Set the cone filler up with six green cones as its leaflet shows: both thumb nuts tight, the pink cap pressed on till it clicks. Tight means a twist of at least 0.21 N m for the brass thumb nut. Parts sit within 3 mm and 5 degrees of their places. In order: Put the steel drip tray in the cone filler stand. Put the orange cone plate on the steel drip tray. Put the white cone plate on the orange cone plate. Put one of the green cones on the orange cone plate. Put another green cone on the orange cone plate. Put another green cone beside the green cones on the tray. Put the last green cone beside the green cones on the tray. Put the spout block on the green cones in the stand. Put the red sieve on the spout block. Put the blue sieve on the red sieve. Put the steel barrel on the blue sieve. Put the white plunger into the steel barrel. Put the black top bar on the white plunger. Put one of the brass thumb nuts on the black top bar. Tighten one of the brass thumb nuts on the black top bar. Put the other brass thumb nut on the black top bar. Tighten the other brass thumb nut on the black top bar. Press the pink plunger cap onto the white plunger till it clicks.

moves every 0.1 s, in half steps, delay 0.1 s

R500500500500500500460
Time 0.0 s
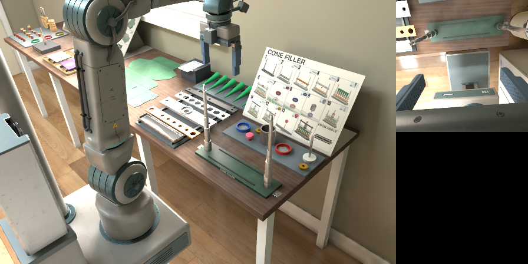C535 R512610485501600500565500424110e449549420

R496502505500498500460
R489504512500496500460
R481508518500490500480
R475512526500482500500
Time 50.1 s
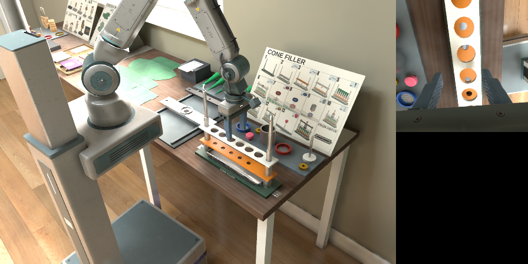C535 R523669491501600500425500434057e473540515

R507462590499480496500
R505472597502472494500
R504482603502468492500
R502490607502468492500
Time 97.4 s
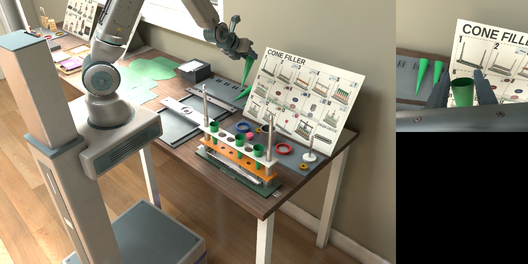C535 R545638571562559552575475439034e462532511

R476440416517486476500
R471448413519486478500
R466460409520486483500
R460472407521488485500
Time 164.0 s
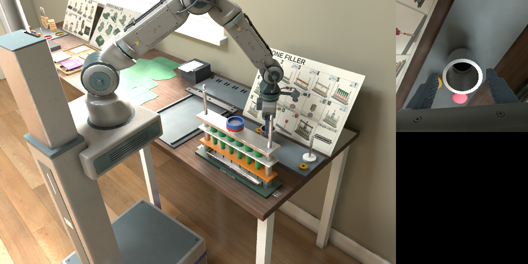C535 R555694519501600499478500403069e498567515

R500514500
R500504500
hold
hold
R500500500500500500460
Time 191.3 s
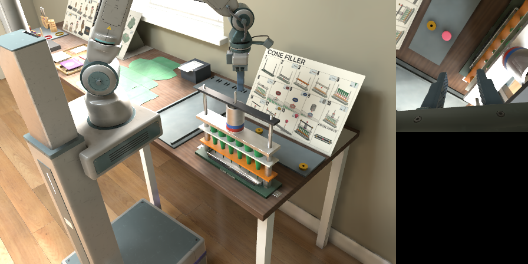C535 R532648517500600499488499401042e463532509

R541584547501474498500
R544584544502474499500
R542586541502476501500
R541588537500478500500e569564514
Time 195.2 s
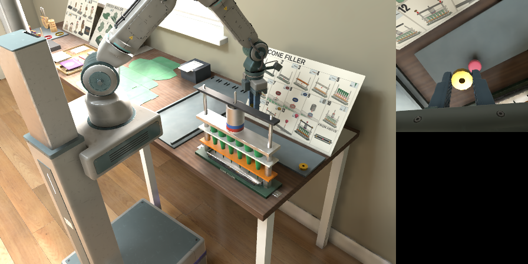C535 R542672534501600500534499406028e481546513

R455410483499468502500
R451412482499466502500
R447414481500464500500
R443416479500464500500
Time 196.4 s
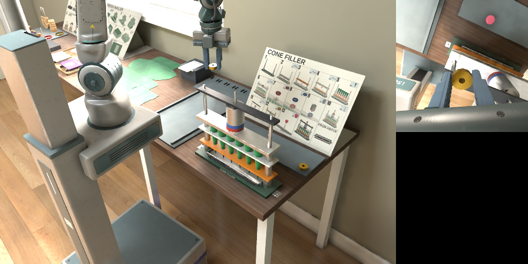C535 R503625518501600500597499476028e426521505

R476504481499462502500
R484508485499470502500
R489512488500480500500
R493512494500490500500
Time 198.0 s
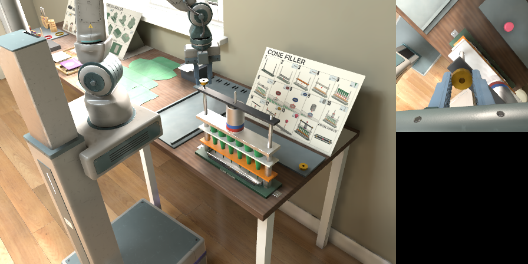C535 R497637513500600501600500505028e430522504

R500514500
hold
hold
hold
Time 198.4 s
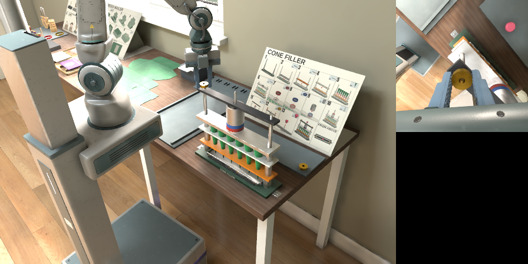C535 R497639513500600501600500505028e431522503

R500500500500544500500
R500500500499588498500
R500500500498604499500
R500500500500604500500
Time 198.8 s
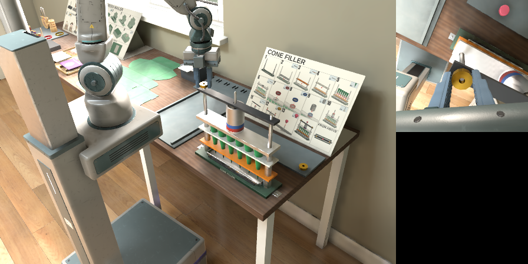C535 R498639513501600500589499454028e431522504

R500500500501604498500
R500500500501606498500
R500500500500606500500
R500500500500604500500
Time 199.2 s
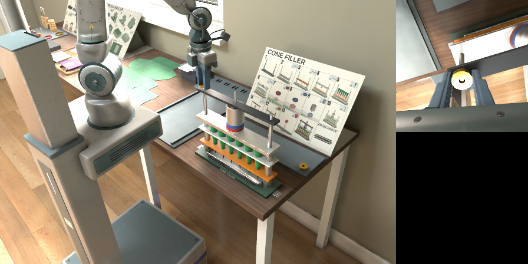C535 R499639512501600499530499404028e431522504

R500500500500604500500
R500500500500604500500
R500500500500604500500
R500500500500606500500
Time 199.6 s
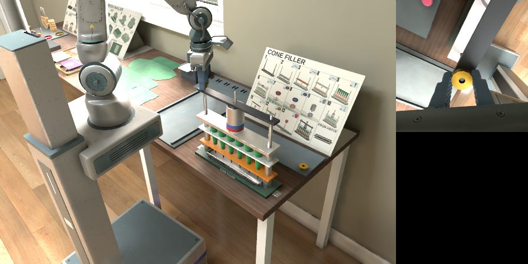C535 R498639511500600499453499412028e431522504

R500500500501606498500
R500500500501604498500
R500500500500604500500
R500500500501604498500
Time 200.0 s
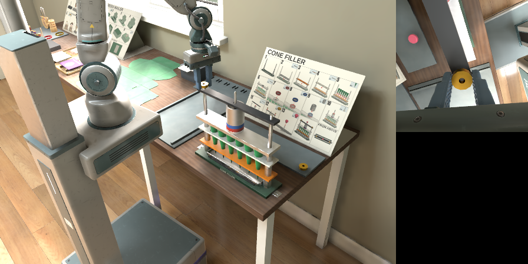C535 R498639510499600499404499472028e431522504

R500500500501606498500
R500500500501606498500
R500500500501604498500
R500500500501604498500
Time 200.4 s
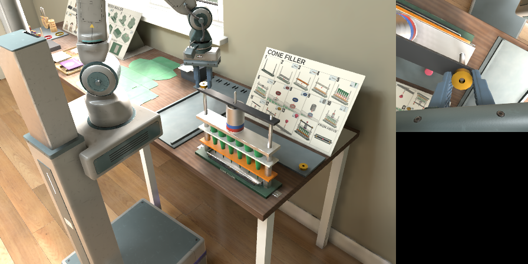C535 R496639510500600499413500549028e431522505

R500500500500604500500
R500500500500598500500
R500500500500562500500
hold
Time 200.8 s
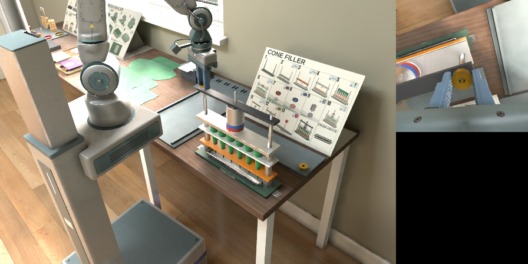C535 R496639511499600500461500592028e431522505

hold
R500500500500500500500
R500500500500500500514
R500500500500500500510
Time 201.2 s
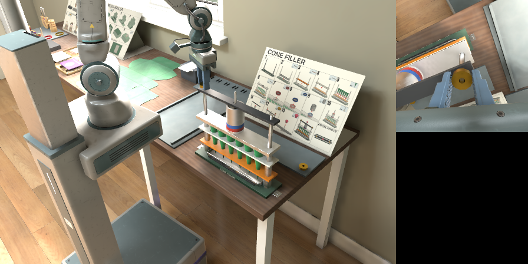C535 R496639511499600500462500592042e431522505

hold
hold
R500500500500494500500
R500500500500456500500
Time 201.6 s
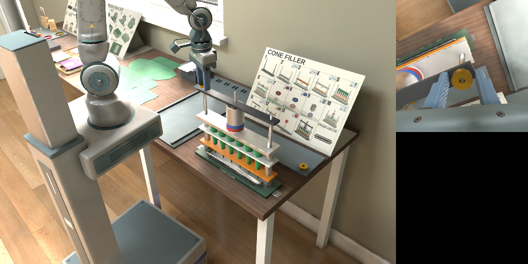C535 R496639511499600500460500592038e431522505

R500500500500416500500
R500500500500400500500
R500500500500396500500
R500500500500396500500
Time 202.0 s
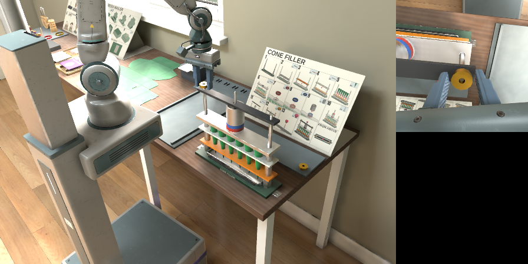C535 R496640511500600499410500545038e431522505

R500500500500396500500
R500500500500396500500
R501500498499396502500
R500500500499396502500
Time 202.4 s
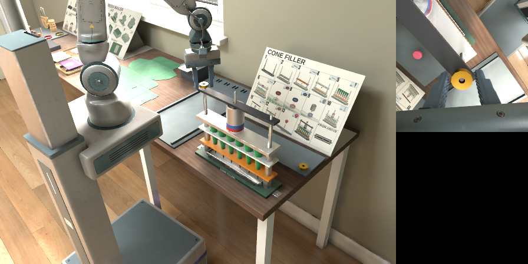C535 R498639510500600499405499468038e431522505

R500500500500394500500
R500500500500394500500
R500500500500396500500
R500500500500396500500
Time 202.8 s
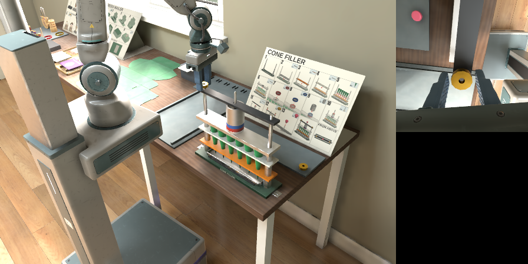C535 R498640511500600499457499410038e431522505

R500498500500396500500
R500498500500396500500
R500500500500396500500
R500502500500396500500
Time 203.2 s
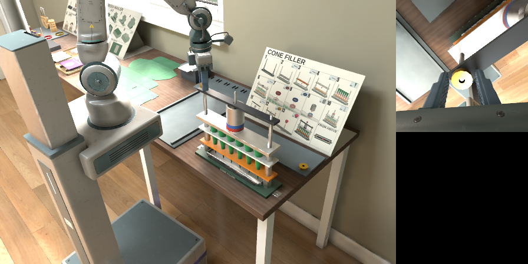C535 R499639512501600500534500406038e431522504

R500500500498396499500
R500500500498396499500
R500500500500396500500
R500500500499396502500
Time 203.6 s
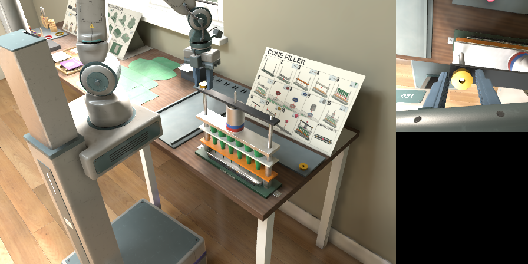C535 R498639513501600500591499458038e431522504

R500500500500396500500
R500500500500394500500
R500500500500394500500
R500500500500396500500
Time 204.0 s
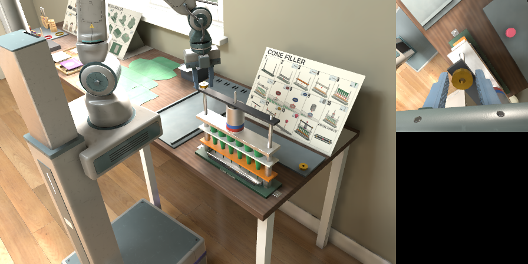C535 R497640513500600501593499536038e431522504

R500500500500404500500
R500500500500440500500
R500500500500478500500
hold
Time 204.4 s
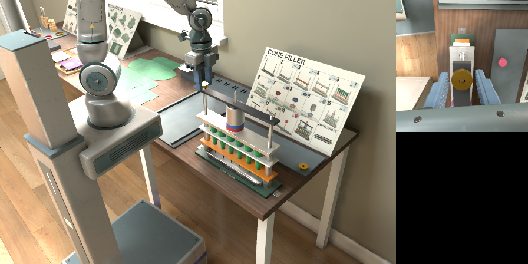C535 R496640513500600501567500574038e431522504

hold
R500500500500544500462
R500500500500588500500
R500500500500604500500
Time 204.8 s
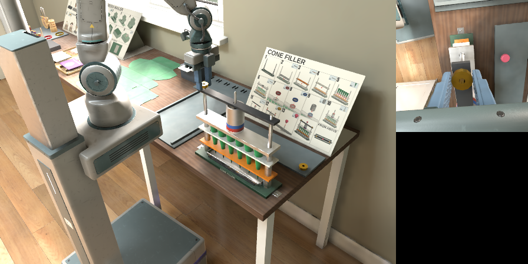C535 R496640513500600501587500549028e431522504

R500500500500604500500
R500500500500604500500
R500500500500604500500
R500500500500604500500
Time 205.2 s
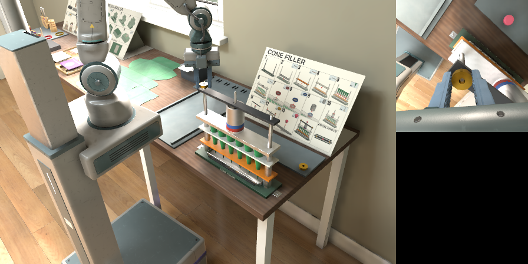C535 R498640513501600500596499473028e431522505

R500500500500602500500
R500500500500602500500
R500500500500604500500
R500500500500604500500
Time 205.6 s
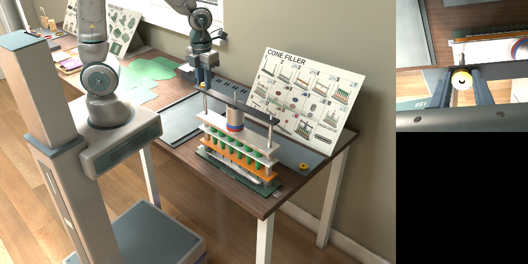C535 R498640513501600500549499413028e431522505

R500500500500604500500
R500500500500604500500
R500500500500604500500
R500500500500602500500
